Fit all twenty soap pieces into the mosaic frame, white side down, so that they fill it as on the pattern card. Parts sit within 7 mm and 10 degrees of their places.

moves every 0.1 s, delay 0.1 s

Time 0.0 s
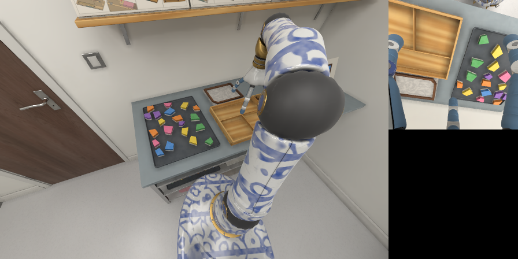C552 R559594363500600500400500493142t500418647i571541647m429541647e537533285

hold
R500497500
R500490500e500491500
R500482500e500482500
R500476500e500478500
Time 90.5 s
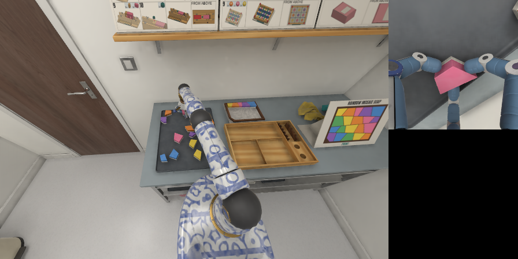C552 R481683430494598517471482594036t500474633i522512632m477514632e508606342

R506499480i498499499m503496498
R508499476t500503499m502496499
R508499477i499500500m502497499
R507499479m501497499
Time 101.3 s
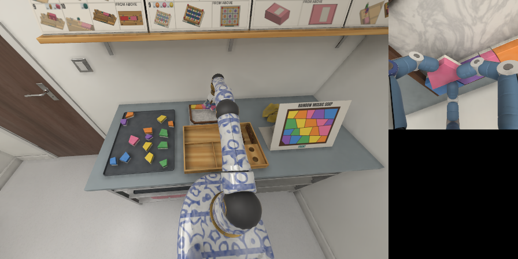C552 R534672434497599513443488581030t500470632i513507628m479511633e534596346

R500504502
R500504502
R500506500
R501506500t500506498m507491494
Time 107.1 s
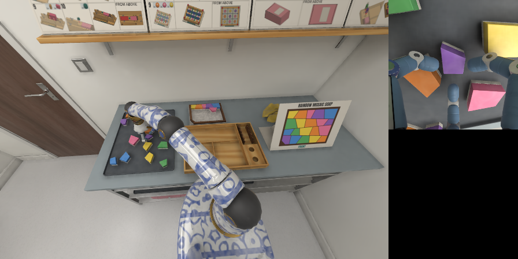C552 R420681373500600500424500435045t500469633i526515632m474515633e480595323

hold
Rt500503500i496497500m505497500
Rt500509500i491495500m509494500
Rt500510500i490494500m510494500
Rt500502499i499499499m502499499
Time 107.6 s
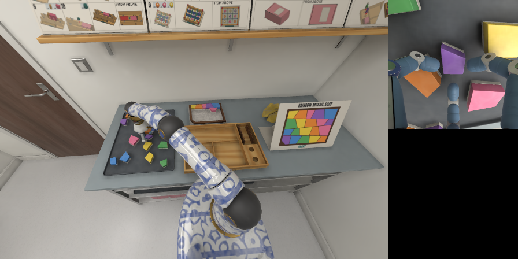C552 R420681373500600500424500435038t500473633i523513633m477513633e480595323

Rt500503498i497497497m502499497
Rt500505496i494495494m504498495
Rt500506497i492494495m506496496
Rt500507497i491493495m506497497
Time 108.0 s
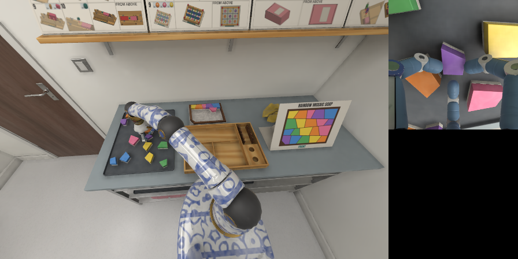C552 R420681373500600500424500435030t500476632i520513632m482510630e480595323

Rt500507497i492491495m504498499
Rt500508497i494491496
Ri495490496
hold
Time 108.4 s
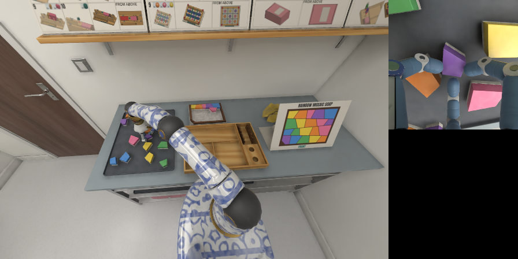C552 R420681373500600500424500435025t500476633i518515632m488507628e480595323

hold
hold
R501501500
hold
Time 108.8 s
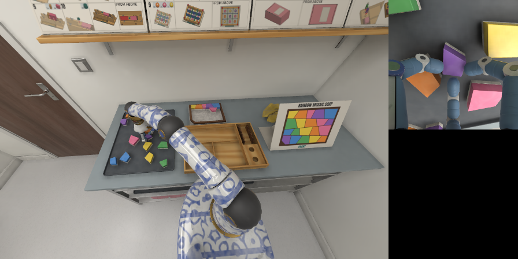C552 R420681373500600500424500435024t500477633i518515632m488507628e480595323

Rt500507496i495488495
hold
R500500500
R501495500
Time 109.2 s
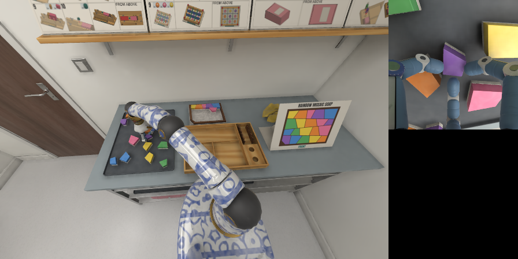C552 R420681373500600500424500435024t500477633i519515633m488507628e480595323

R501489500
R500480500
R501474500
R505472502500503500500
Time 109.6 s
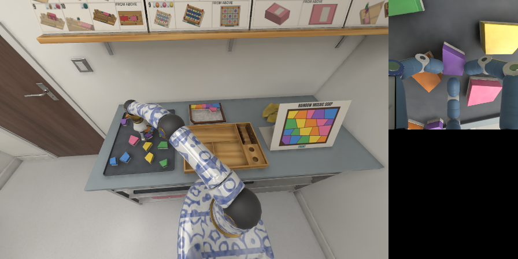C552 R420676373500600500424500435025t500476633i519514633m488507628e481592322

R511475505500506500500
R524482511500513500500
R536489517501520500500
R549491523501526500500e522473503
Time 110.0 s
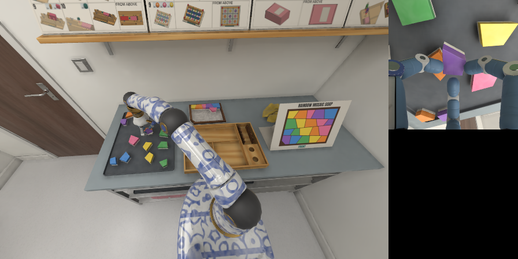C552 R426666376500600501418500443025t500476633i519514633m488507628e485584322

R557491527501531500500
R560494529502534501500
R560497529502535501500
R560498527501534501500
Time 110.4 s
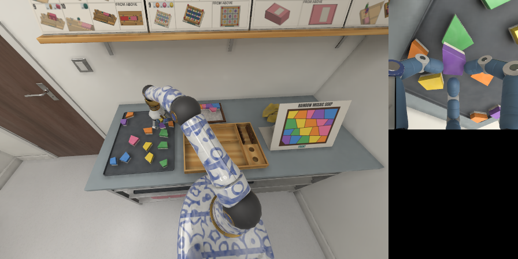C552 R448663387499600503401500484025t500476633i519514633m488507628e496573324

R561498526501534501500i495488494
R561498526502534502500
R559499526502534502500
R559500527502534502500
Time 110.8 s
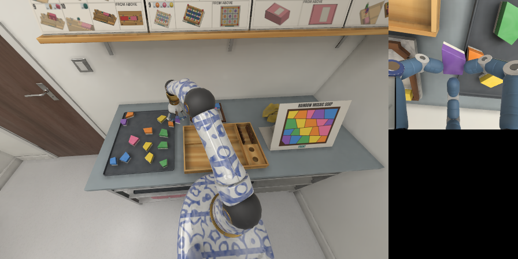C552 R475663399499600506407497535025t500476633i521513633m488507628e506568327

R560502529502535502500
R561503530502534503500
R561504530502534503500
R562505529502534503500
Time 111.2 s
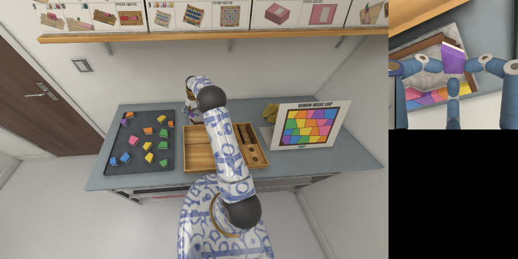C552 R501663411499600509437492577025t500476633i522513633m488507628e516570332

R561506529502534504500
R561506528502534504500
R561507528502533504500
R555506526502531504500
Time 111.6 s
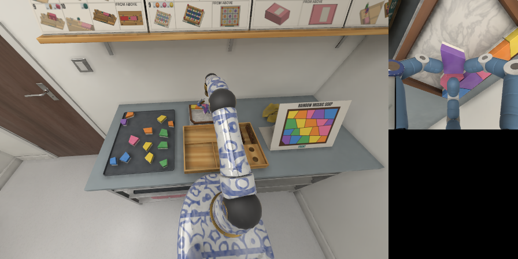C552 R527666424499599511483489598025t500476633i522512633m488507628e526579339

R547504522502527504500
R536502517502521503500
R525502512502514502500
R513501507501507501500
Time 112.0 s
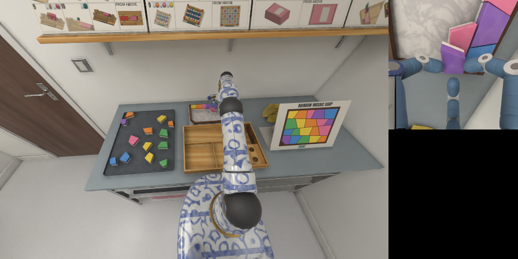C552 R547668433498599514524487596026t500476633i522512633m488507628e538593345

hold
hold
hold
hold
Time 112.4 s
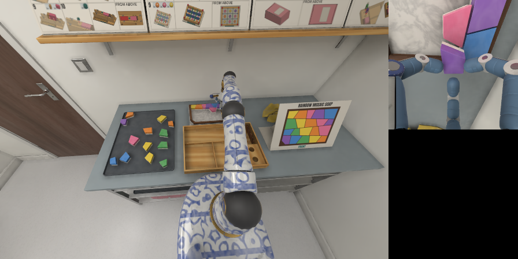C552 R551668435498599514530487594026t500476633i522512633m488507628e541598346

hold
R501501499500504499500
R502503498500508499500
R502503498500509499500
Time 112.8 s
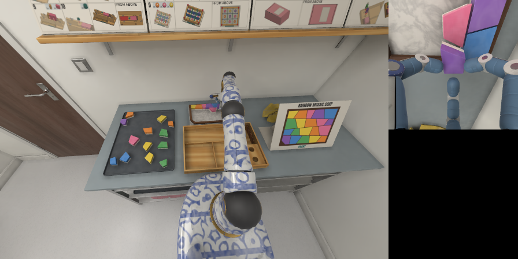C552 R551669435499599514534487593026t500476633i522512633m488507628e541597346

R502503498499509498500
R501504499499506499500i492490493
R501505500
R501505500
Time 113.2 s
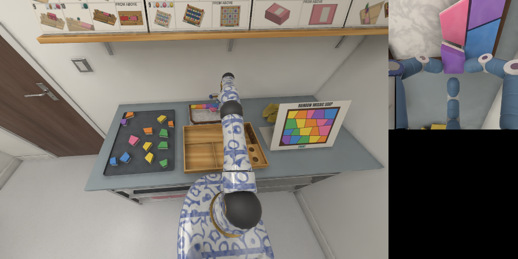C552 R552670434502599513543487589025t500476633i522513633m488507628e539597346

R499505500
R497504501
R498504501
R499505501500501500500
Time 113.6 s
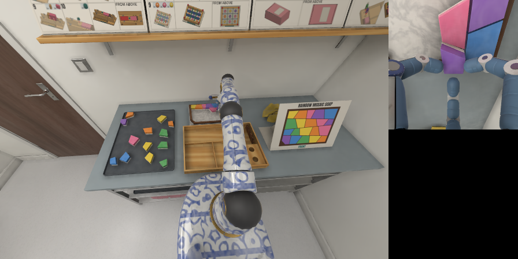C552 R552672435502599513543487589025t500476633i522513633m488507628e539599346

R499504501
R499504500
R500505500
R501505501
